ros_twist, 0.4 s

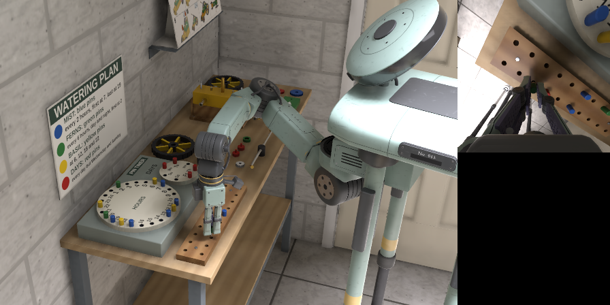R 483 241 56, 0 1 -100, 76 -65 0, 10. Base. Camera -244 1309 1045, 46 -73 -51, -84 -54 2

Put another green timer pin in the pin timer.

twist: {linear: {x: 0.103, y: 0.050, z: 0.108}, angular: {x: 0.00, y: 0.00, z: 0.00}}
gripper: {position: 0.000}
cmd_vel: {linear: {x: 0.000, y: 0.000}, angular: {z: 0.000}}
